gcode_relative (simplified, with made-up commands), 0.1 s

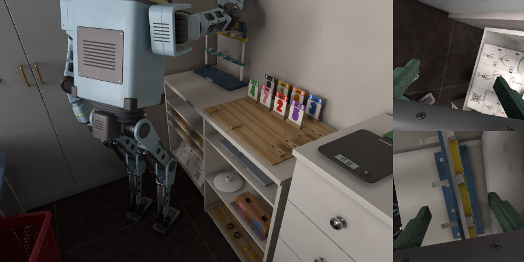R 660 -209 1139, 15 30 -94, 86 -50 -2, 85. L 132 298 441, 55 -22 -80, 66 -48 58, 110. Base. Camera -882 -819 1435, 74 39 -55, 45 -89 -3

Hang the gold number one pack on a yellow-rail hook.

T1 G91 G1 X-1.4 Y-2.3 Z6.3
